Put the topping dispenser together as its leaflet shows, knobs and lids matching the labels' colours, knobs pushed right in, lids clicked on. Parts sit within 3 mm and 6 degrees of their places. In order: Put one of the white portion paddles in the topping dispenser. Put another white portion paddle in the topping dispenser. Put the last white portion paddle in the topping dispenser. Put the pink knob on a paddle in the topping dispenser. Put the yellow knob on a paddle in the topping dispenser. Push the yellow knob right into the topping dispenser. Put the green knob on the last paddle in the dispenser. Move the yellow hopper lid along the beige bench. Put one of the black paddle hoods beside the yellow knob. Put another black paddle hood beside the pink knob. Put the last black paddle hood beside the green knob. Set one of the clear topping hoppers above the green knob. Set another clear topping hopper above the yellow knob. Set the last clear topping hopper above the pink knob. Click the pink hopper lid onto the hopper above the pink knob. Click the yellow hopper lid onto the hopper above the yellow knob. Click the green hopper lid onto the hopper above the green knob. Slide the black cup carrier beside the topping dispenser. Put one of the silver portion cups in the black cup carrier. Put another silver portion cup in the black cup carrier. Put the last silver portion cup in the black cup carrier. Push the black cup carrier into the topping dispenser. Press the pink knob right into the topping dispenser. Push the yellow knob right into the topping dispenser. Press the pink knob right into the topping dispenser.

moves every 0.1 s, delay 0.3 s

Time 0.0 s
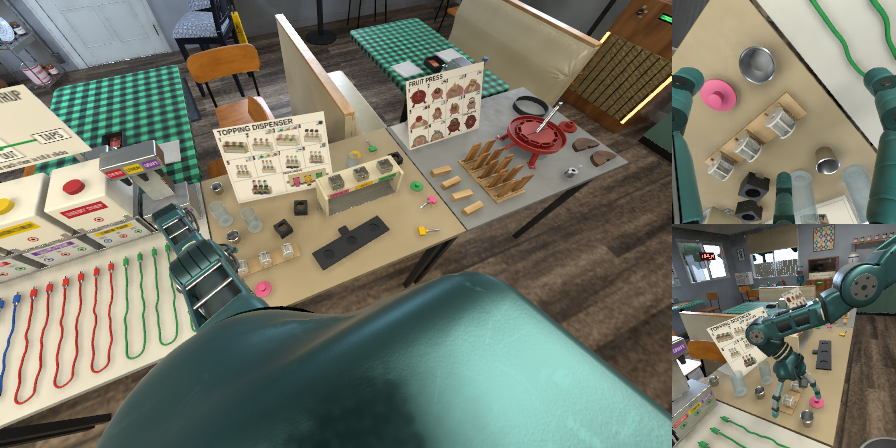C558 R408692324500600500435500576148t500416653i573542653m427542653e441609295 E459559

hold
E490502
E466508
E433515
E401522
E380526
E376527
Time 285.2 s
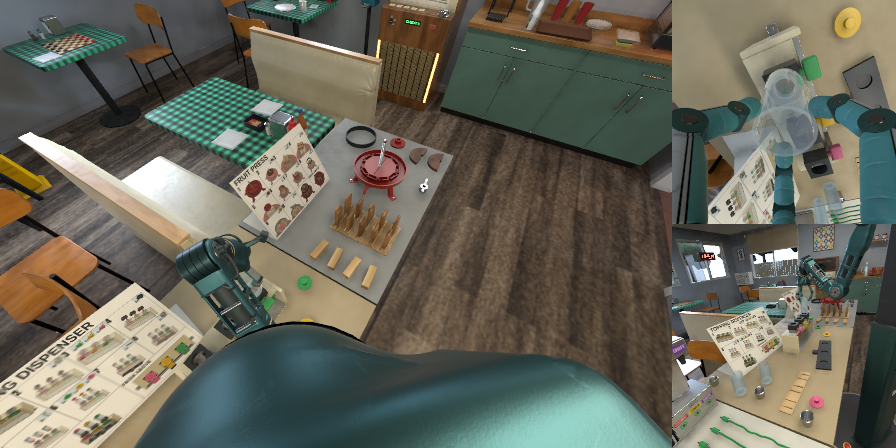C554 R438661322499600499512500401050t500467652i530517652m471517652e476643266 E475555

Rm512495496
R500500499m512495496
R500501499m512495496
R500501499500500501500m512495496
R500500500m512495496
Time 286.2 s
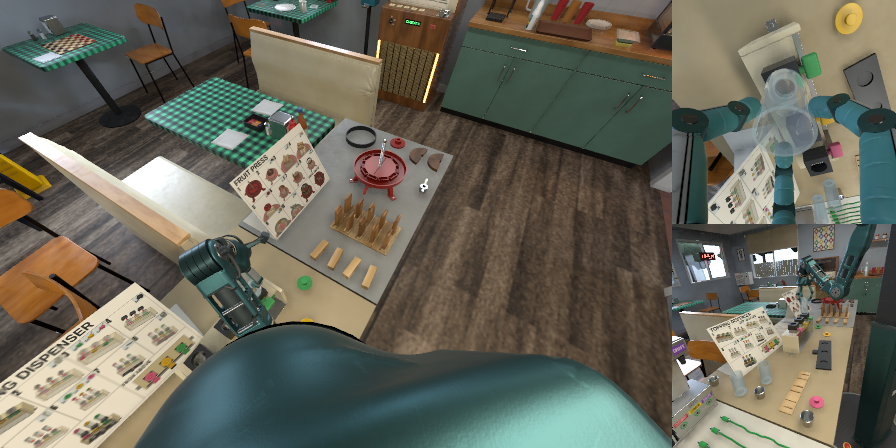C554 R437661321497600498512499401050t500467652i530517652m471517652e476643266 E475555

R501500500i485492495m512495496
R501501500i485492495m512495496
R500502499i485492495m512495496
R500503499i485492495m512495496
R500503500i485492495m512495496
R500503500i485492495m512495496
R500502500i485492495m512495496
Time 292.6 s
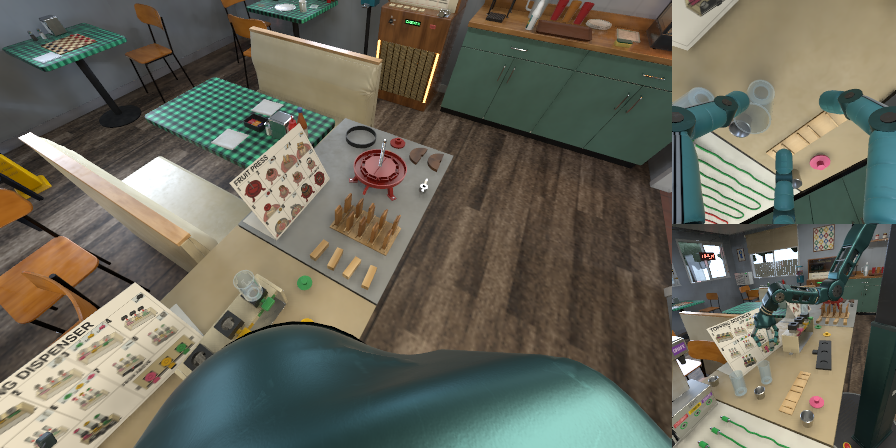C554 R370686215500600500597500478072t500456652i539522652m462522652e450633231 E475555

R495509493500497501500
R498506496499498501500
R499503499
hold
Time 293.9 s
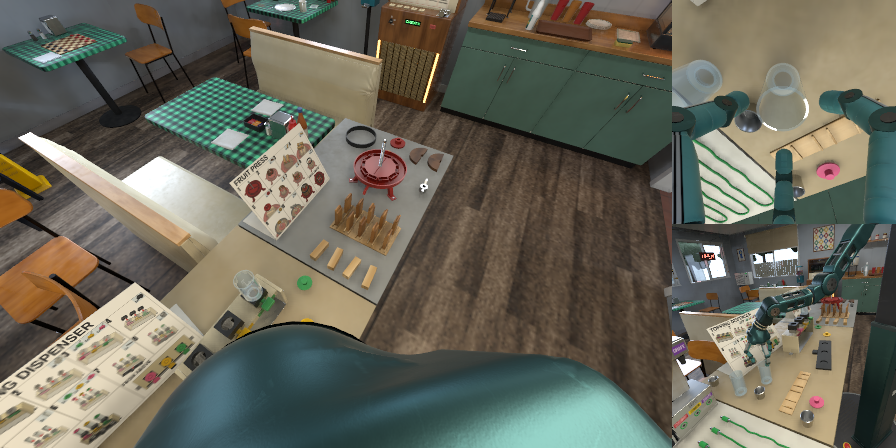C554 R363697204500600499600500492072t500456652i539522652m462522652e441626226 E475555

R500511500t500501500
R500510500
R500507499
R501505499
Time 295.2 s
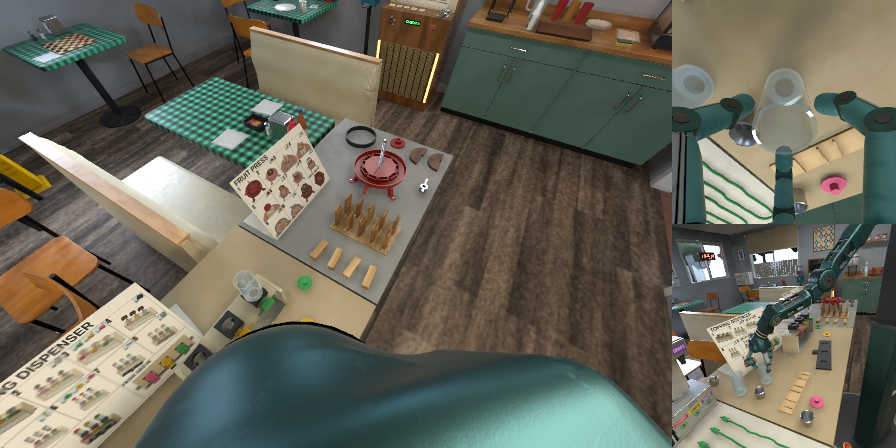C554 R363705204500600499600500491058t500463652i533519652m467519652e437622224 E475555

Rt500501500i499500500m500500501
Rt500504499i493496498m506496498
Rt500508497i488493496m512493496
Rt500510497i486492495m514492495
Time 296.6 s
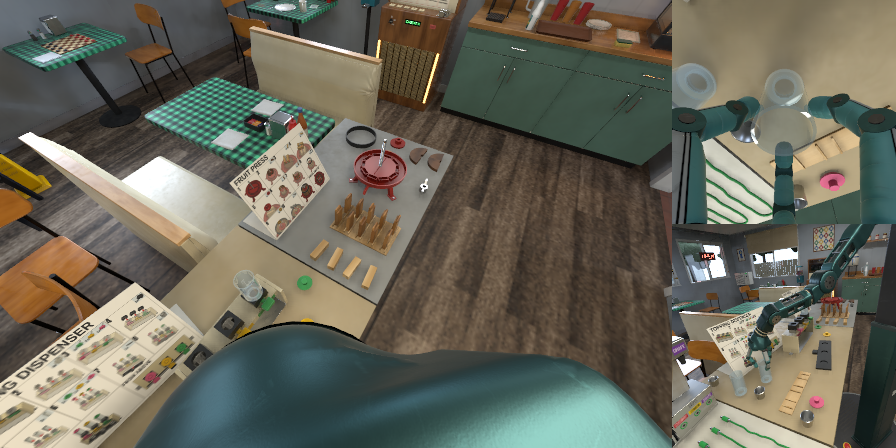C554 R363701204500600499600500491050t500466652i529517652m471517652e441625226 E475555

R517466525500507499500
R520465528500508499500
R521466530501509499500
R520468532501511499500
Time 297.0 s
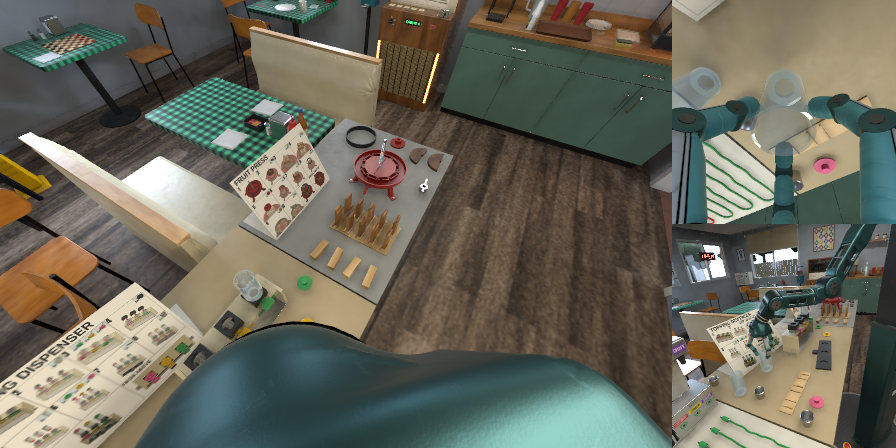C554 R367689209499600499599501485050t500466652i529517652m471516652e447631229 E475555

R520470533501512500500
R522474535501512500500
R525478538501513500500
R525479540501514500500
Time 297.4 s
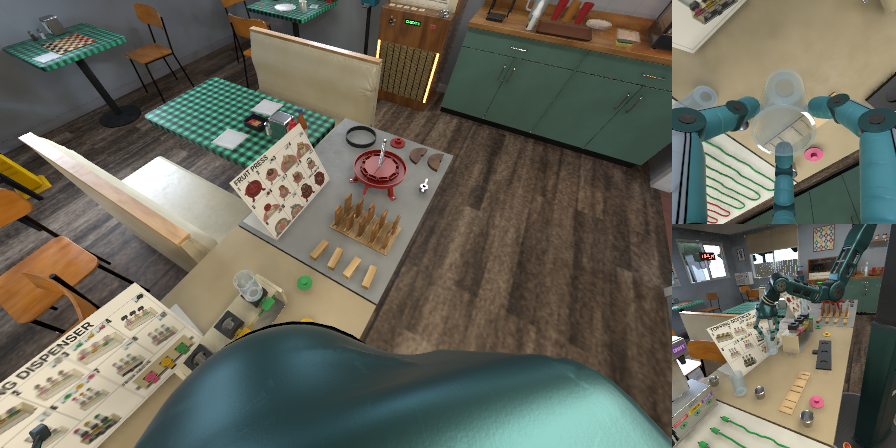C554 R376672224499600499595501470050t500466652i529517652m471516652e454637236 E475555

R525479541501514500500
R524481540501514500500
R523483539501514500500
R523486539500514500500
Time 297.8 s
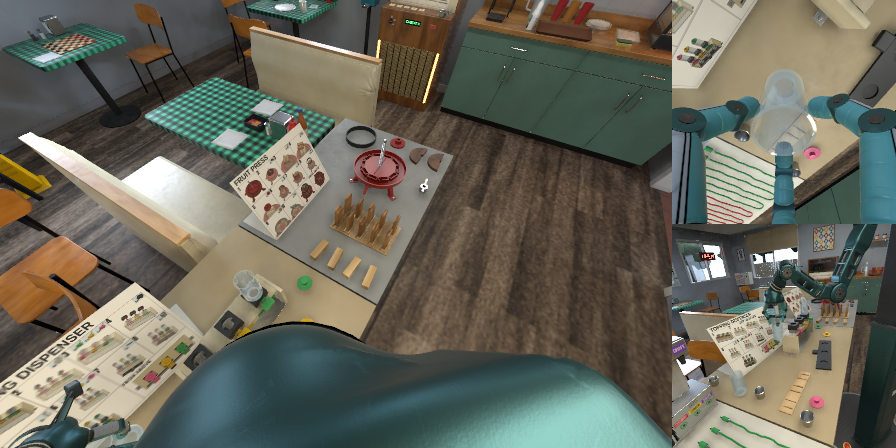C554 R386664238498600500589502454050t500466652i529517652m471516652e459640240 E475555

R524489539500514500500
R523494538500513499500i487493496m513494496
R522498537500513499500i487493496m513494496
R522500536500513499500i487494496m513494496
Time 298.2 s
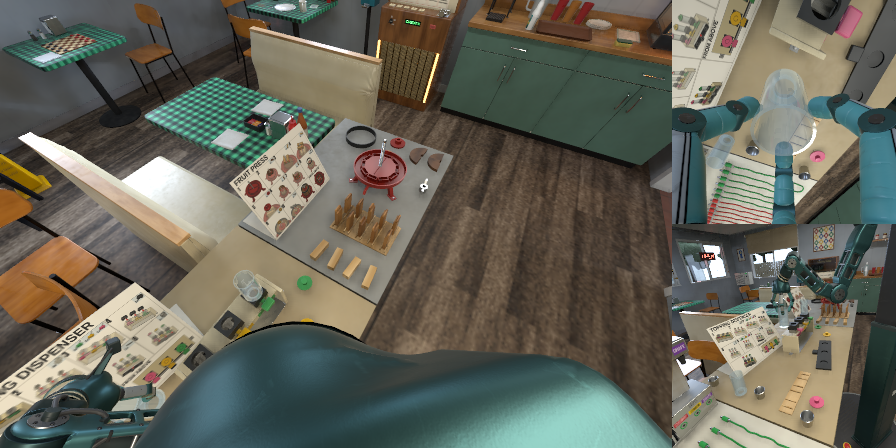C554 R397656257497600500576503435050t500466652i529517652m471516652e463642246 E475555

R523501535500513499500i487494496m513494496
R523501533500512499500i487494496m513494496
R522501531500511499500i487494496m512494496
R519501528500509499500i487494496m513494496
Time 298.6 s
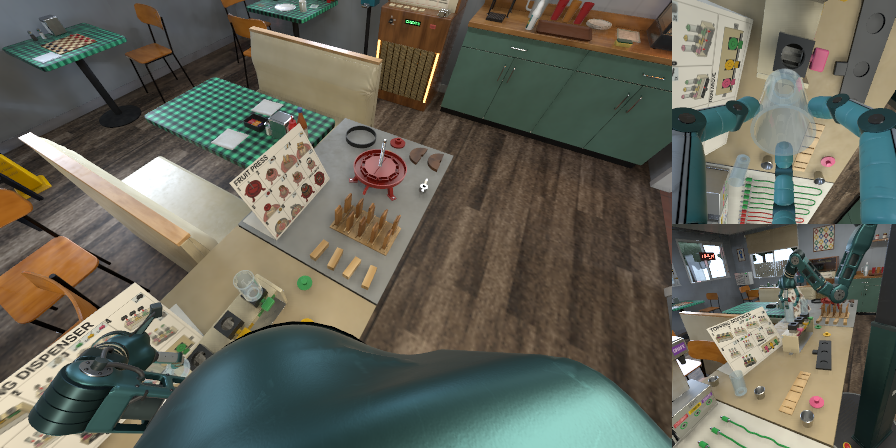C554 R406655270497600500564502423050t500466652i529517652m472516652e466643250 E475555

R516500526500508500500i487494496m513494496
R514501525500508500500i487494496m513495496
R513503523500508499500i487494496m513495496
R511504520500507499500i487494496m513495496
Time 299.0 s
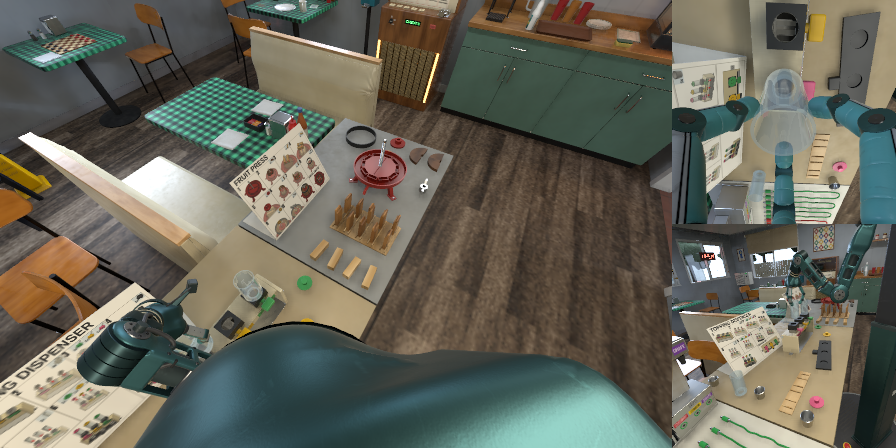C554 R415655284498600500551501414050t500466652i529517652m472516652e470644254 E475555

R509505517500505500500i487494496m513495496
R508506513500504500500i487494496m513495496
R507507509i487494496m513495496
R504506505i487494496m513495496
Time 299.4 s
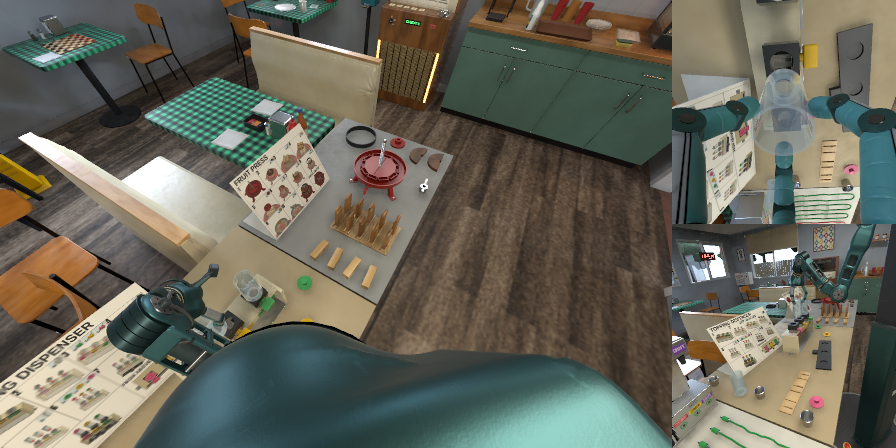C554 R421657295499600499540500408050t500466652i529517652m472516652e472644257 E475555

R501505502500501500500i487494496m513495496
R500503502i487494496m513495496
R501502502i487494496m513495496
Ri487494496m513495496
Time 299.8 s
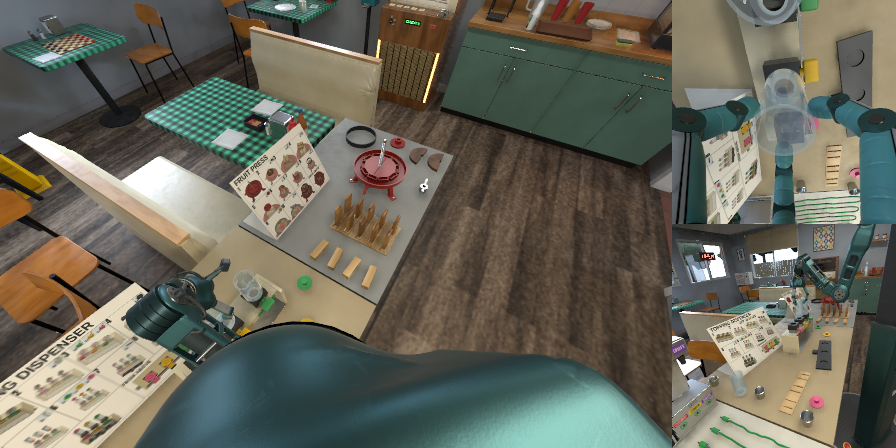C554 R424660298499600499537499407050t500466652i529517652m472516652e474644257 E475555

Ri487494496m513495496
Ri487494496m513495496
Ri487494496m513495496
Ri487494496m513495496
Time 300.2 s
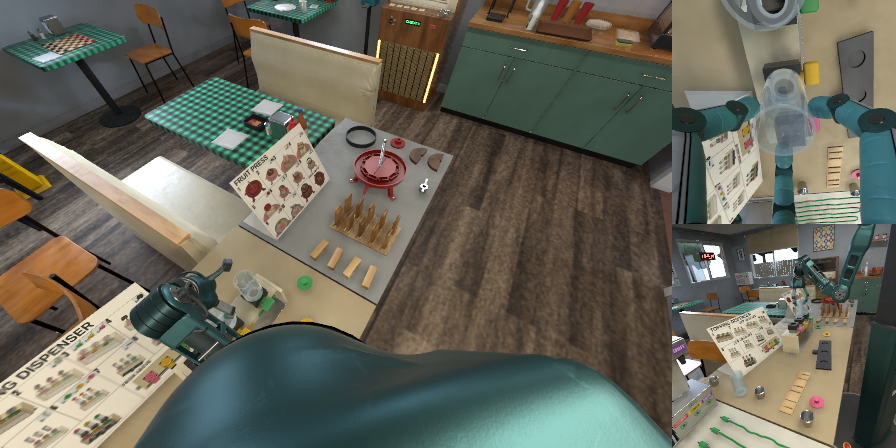C554 R424660299499600499536499407050t500466652i529517652m472516652e475645257 E475555

R500501500i487494496m513495496
Ri487494496m513495496
R500501501i487494496m513495496
R499501501i487494496m513495496
R500502500i487494496m513495496
R501502499i487494496m513495496
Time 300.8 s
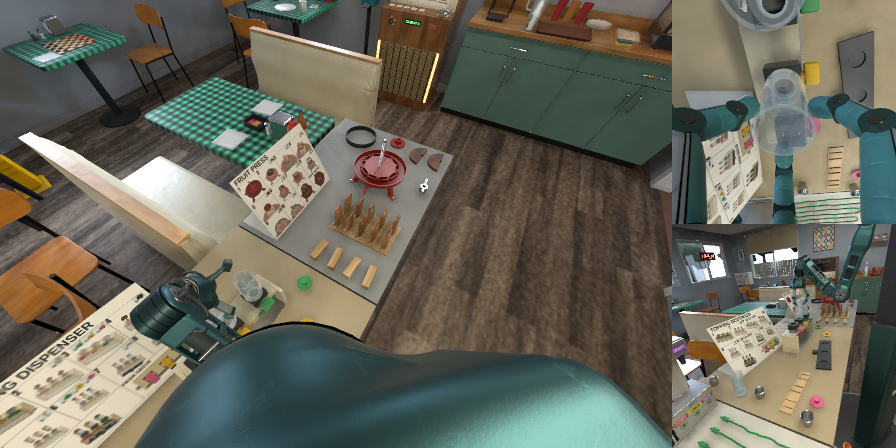C554 R424661299499600499536499407050t500466652i529517652m472516652e475645257 E475555

R501503499i487494496m513495496
R500503499i487494496m513495496
R500503499i487494496m513495496
R500503500i487494496m513495496
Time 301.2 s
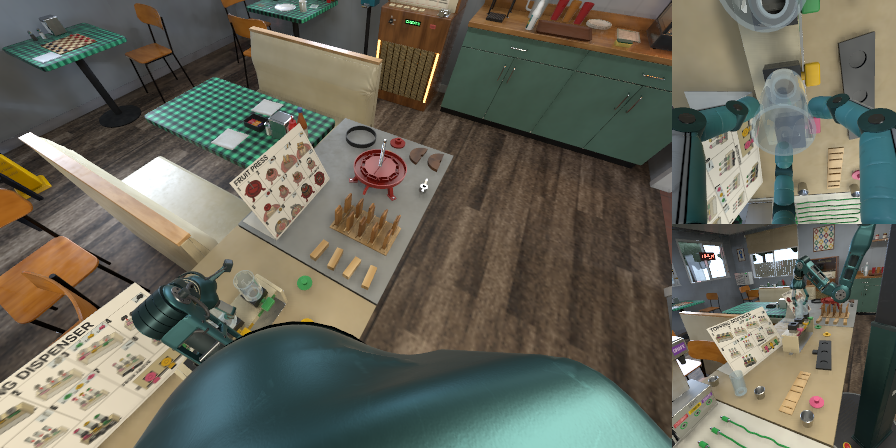C554 R424662299499600499536499407050t500466652i529517652m472516652e475645257 E475555

R500503500i487494496m513495496
R501503500i487494496m513495496
R500502500i487494496m513495496
R500502501i487494496m513495496
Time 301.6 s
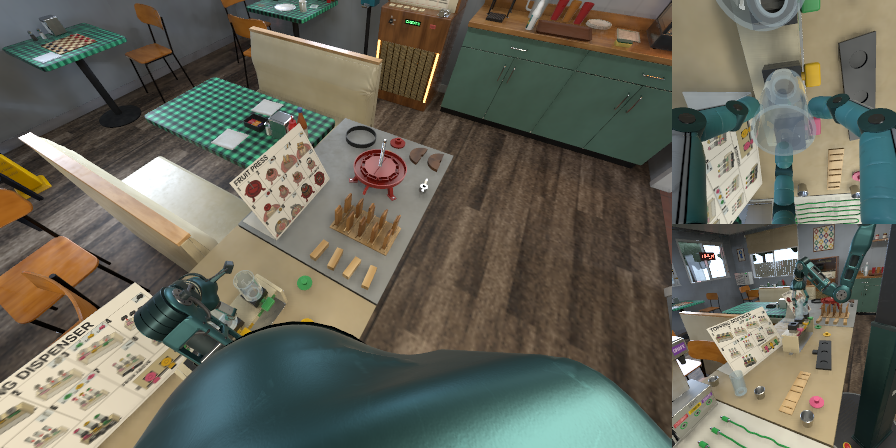C554 R424663299499600499536499407050t500466652i529517652m472516652e476645257 E475555

Ri487494496m513495496
Ri487494496m513495496
Ri487494496m513495496
Ri487494496m513495496
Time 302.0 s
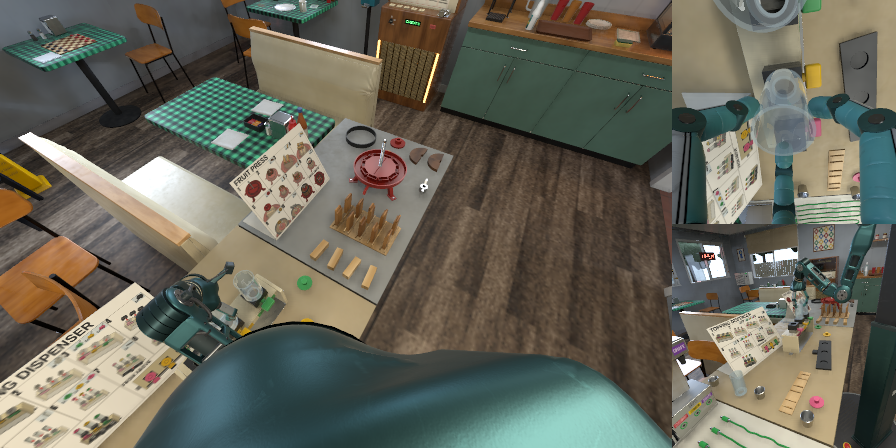C554 R424664299499600499536499407050t500466652i529517652m472516652e477645256 E475555

Rt500506498i490495497m510497497
Rt500502499i497498499m503499499
Rt500499500i501500500m499500500
Rt500499500i501501500m499501500
Rt500498500i502501500m499501500
Rt500498500i502501500m498501500
Rt500494500i505503500m495503500
Rt500493500i506504500m493504500
Rt500494500
hold
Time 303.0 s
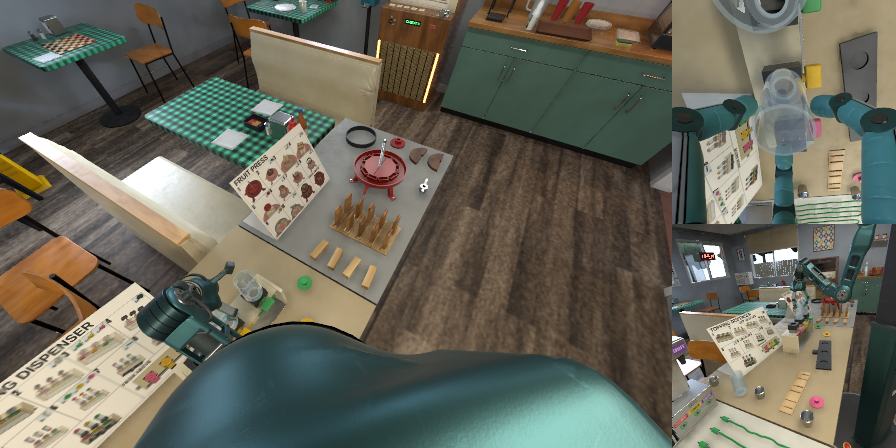C554 R424664299499600499536499407056t500464652i531518652m469518652e477645256 E475555

Rm498501501
Rt500499501i501501501
hold
hold
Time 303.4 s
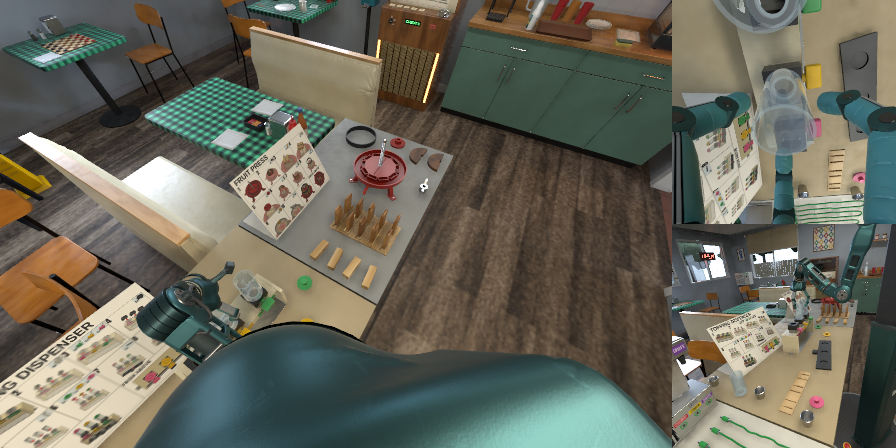C554 R424664299499600499536499407070t500457652i537522652m463522652e477645256 E475555

R500498500
R500495500
R500490500
R499486499
R497483498501499501500
R495481495501498501500
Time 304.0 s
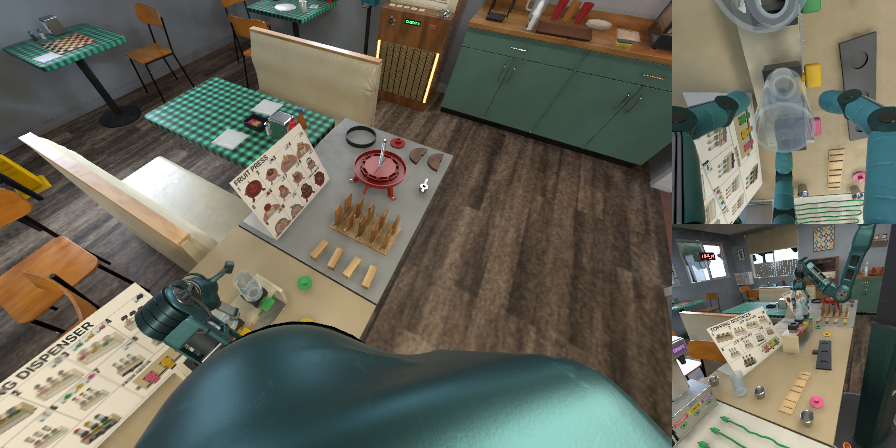C554 R424663299499600499536499407072t500456653i538522653m462522653e476645257 E475555

R490483489501496502500
R485486483502493503500
R480491477502491503500
R476495471502489503500t500499500i501500500m499500500
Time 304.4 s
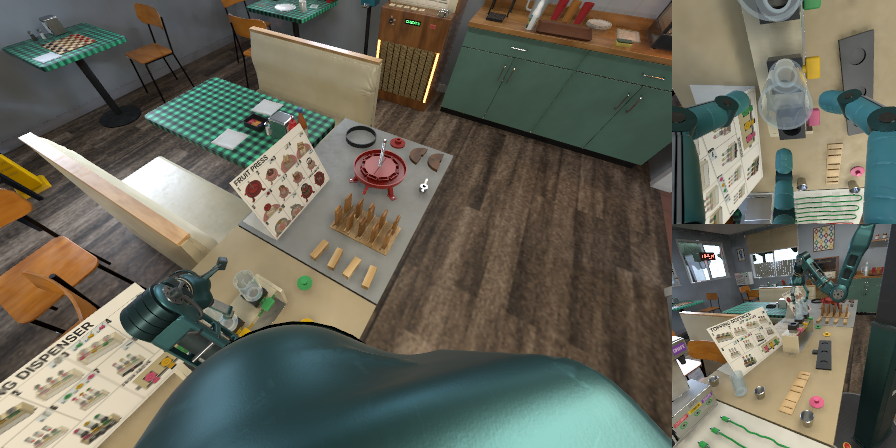C554 R422655297497600500538501408072t500456653i538522653m462522653e472644258 E475555

R472496468502487503500
R471495466502487503500
R470495463501487502500
R469496461500487502500
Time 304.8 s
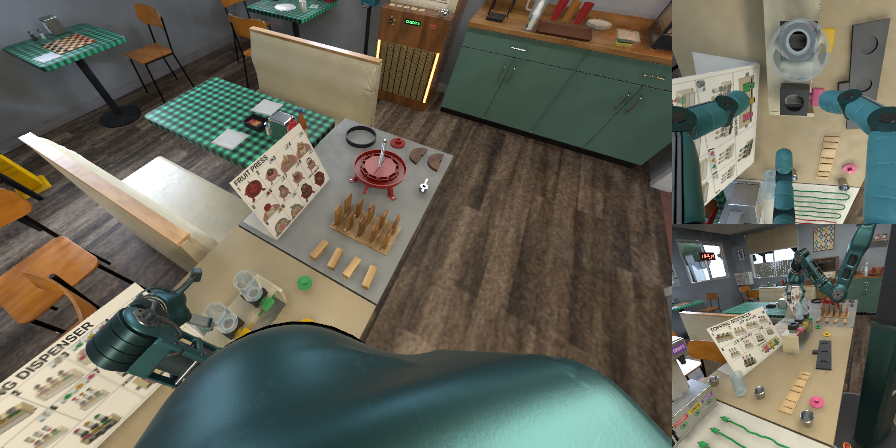C554 R413652287492600503551506414072t500456653i538522653m462522653e469643256 E475555

R468498459500488503500
R468500458499488503500
R467501457499488503500
R466500457499489503500t500499500m499501500
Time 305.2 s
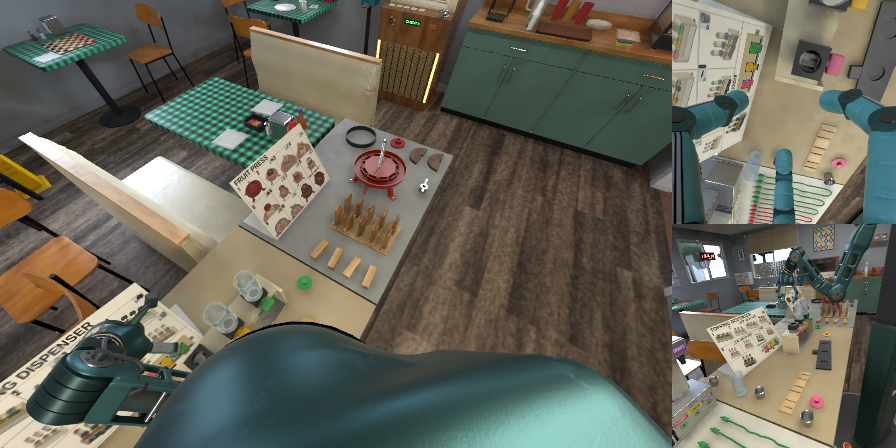C554 R400650270489599503567510426073t500455653i539522653m461522653e464642251 E475555

R466500457500489503500
R466500456500488503500
R466499455500489503500
R466499455500489503500i501501500
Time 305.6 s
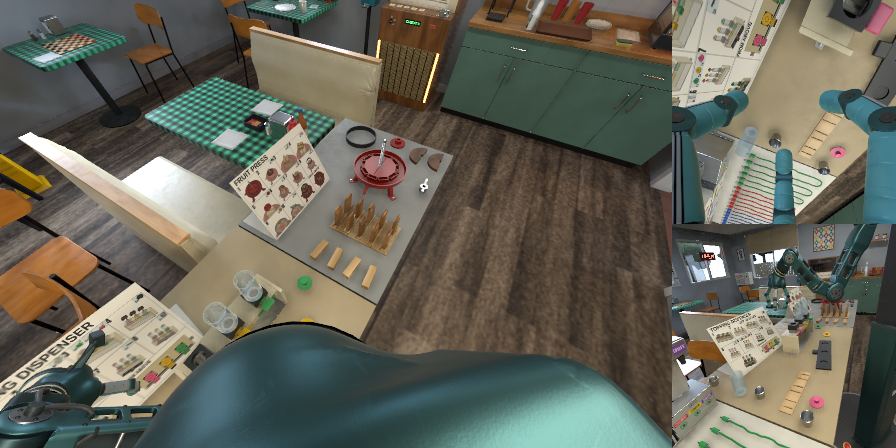C554 R383650249485599500579513440074t500455653i539522653m461523653e455638243 E475555

R466499456499490503500
R466499458499490503500
R467499461500491503500
R467499463500492503500
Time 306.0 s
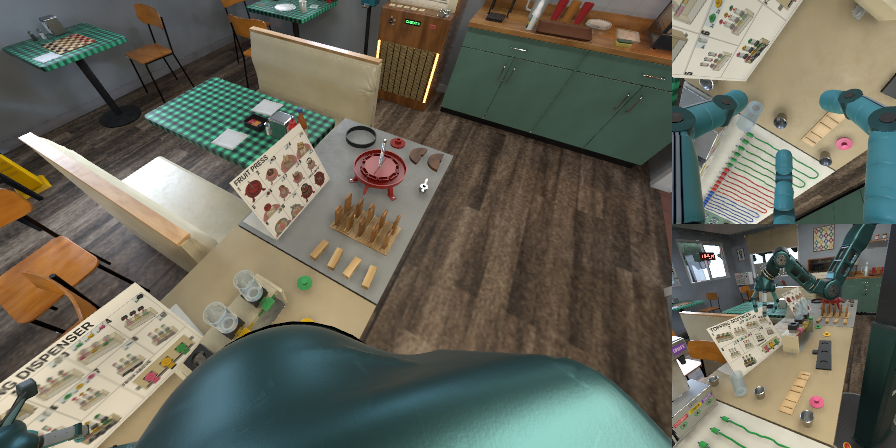C554 R370650232482598498587515452074t500454653i539523653m461523653e450634237 E475555

R468498464499492503500
R468497464499492503500t500499500m499501500
R468498464499493503500
R467498465500493503500
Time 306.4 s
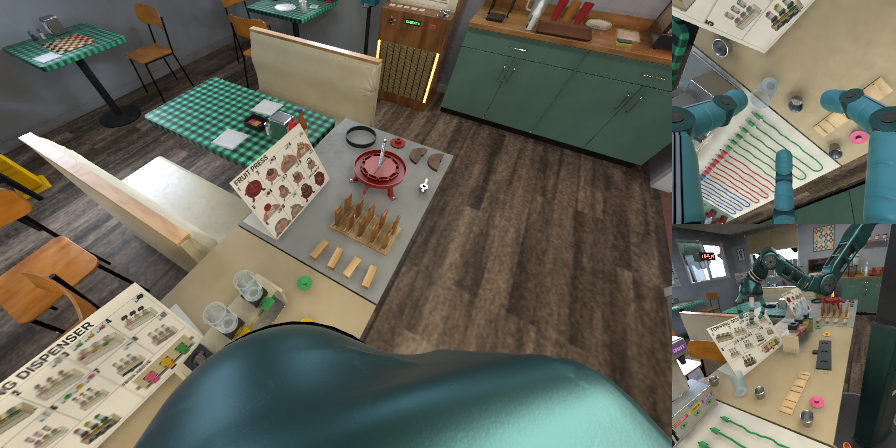C554 R356650215479598496592518464075t500454653i540523653m461523653e441627230 E475555

R470500468500493502500
R474501473499494502500
R481502481499496502500
R487501489500498502500
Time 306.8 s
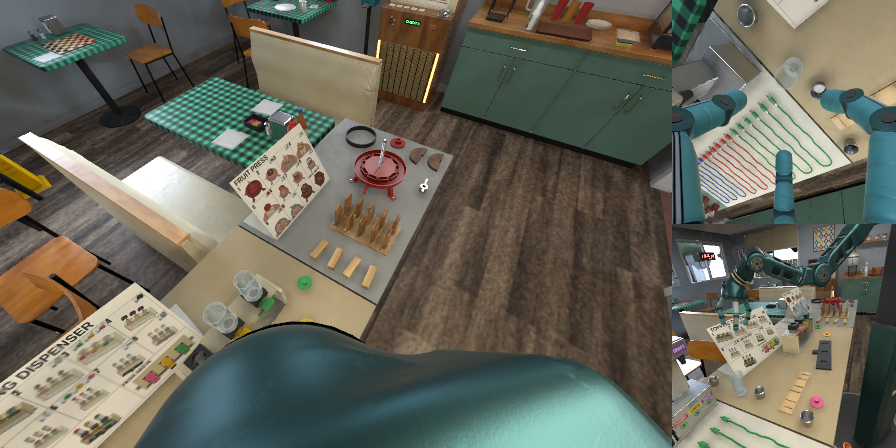C554 R342649199477597493595521475076t500453653i540523653m460523653e432616222 E475555

hold
R498500500
hold
R500500501
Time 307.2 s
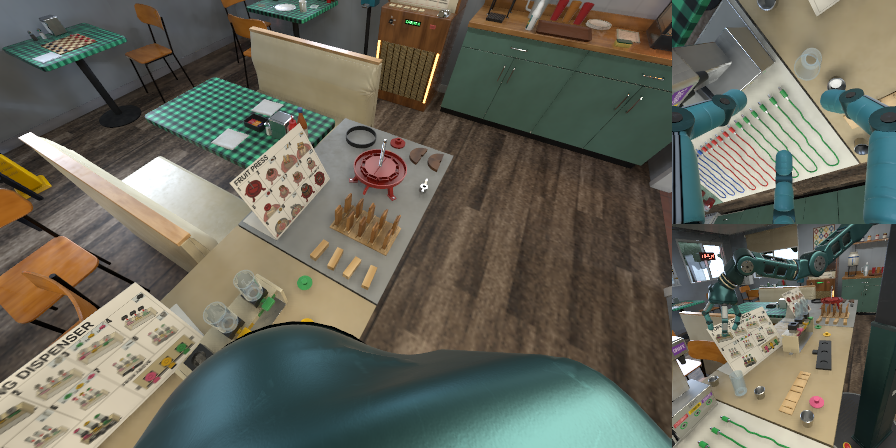C554 R334650191476597492595522480076t500453653i540523653m460523653e426605218 E475555

hold
R500503500e500504501
R500508500e500509501
R500514500e500515501
R500519500e500520501
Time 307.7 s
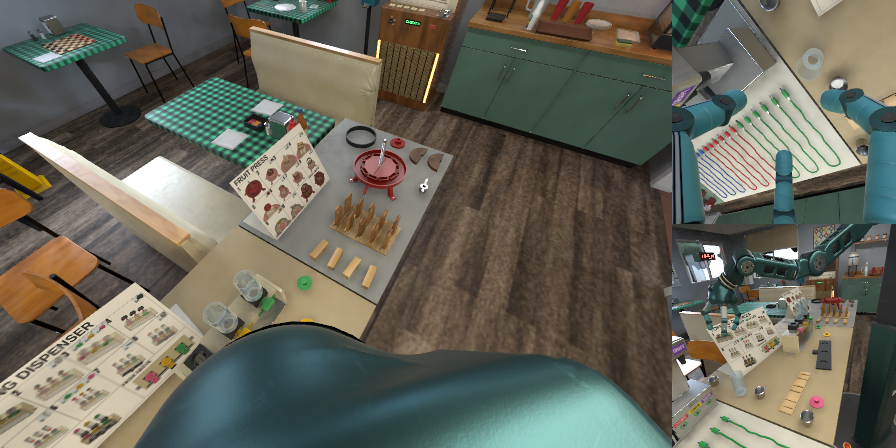C554 R334650192475597492595523479076t500453653i540523653m460523653e426605218 E475555

R500525501e500523501
R500529500e501523501
R500526500e500522501
R500521500e500522501
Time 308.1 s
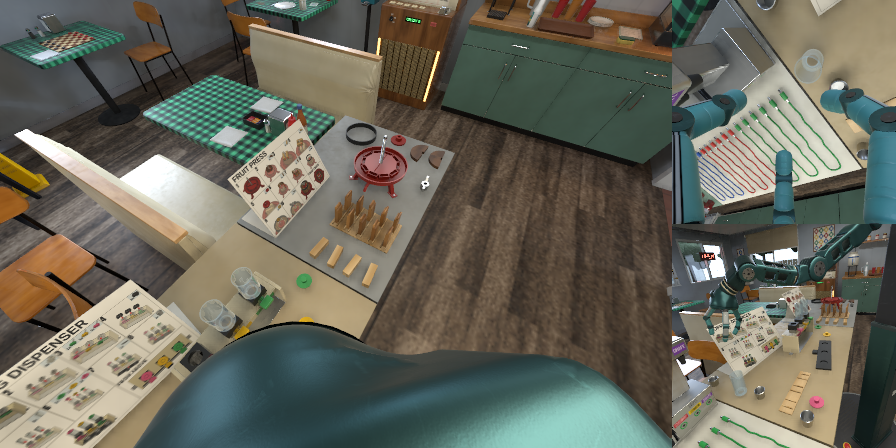C554 R334650191475597492595523479076t500453653i540523653m460523653e426605218 E475555

R501521500e500523501
R501522500e500522501
R500520500e500521501
R500519500e500521501
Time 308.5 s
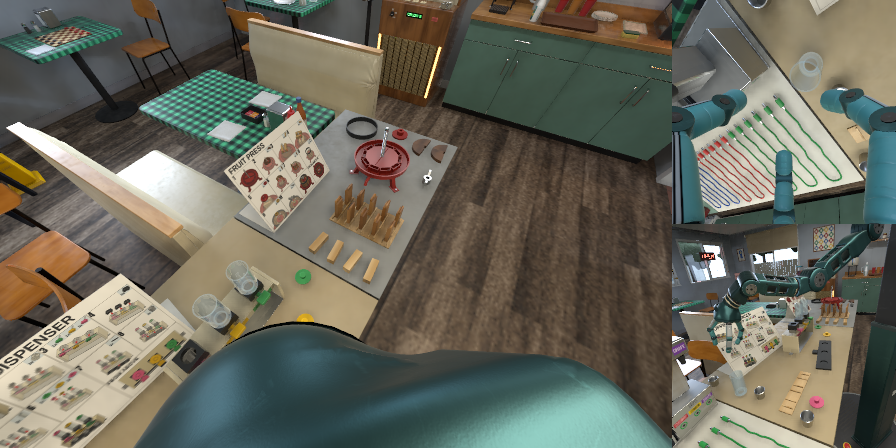C554 R334651192475597492595522480076t500453653i540523653m460523653e426605218 E475555

R500520500e500521501
R500522500e500521501
R500520500e500521501
R500521500e500521501
